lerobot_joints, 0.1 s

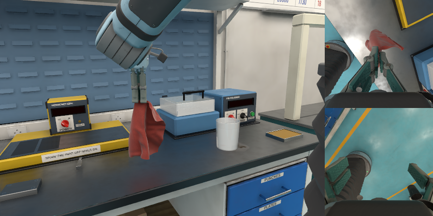R joints 68 21 46 9 -115 -16, 521 -387 281, 0 0 -100, 0 -100 0, 120. L joints 37 52 71 39 -107 92, 408 547 236, 10 10 -99, 93 34 13, 2. Torso joints 442. Camera -171 233 339, 90 37 -21, 37 -93 -4
{"right_j1.pos": 68.1, "right_j2.pos": 21.5, "right_j3.pos": 45.9, "right_j4.pos": 8.7, "right_j5.pos": -115.1, "right_j6.pos": -16.3, "right_grip.pos": 100, "left_j1.pos": 37.4, "left_j2.pos": 51.7, "left_j3.pos": 71.1, "left_j4.pos": 39.1, "left_j5.pos": -107.2, "left_j6.pos": 92.5, "left_grip.pos": 2, "t1.pos": 442.3}

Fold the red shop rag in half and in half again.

{"right_j1.pos": 68.1, "right_j2.pos": 21.5, "right_j3.pos": 45.9, "right_j4.pos": 8.6, "right_j5.pos": -115.1, "right_j6.pos": -16.3, "right_grip.pos": 100, "left_j1.pos": 37.4, "left_j2.pos": 51.7, "left_j3.pos": 71.1, "left_j4.pos": 39.1, "left_j5.pos": -107.2, "left_j6.pos": 92.4, "left_grip.pos": 0, "t1.pos": 442.3}
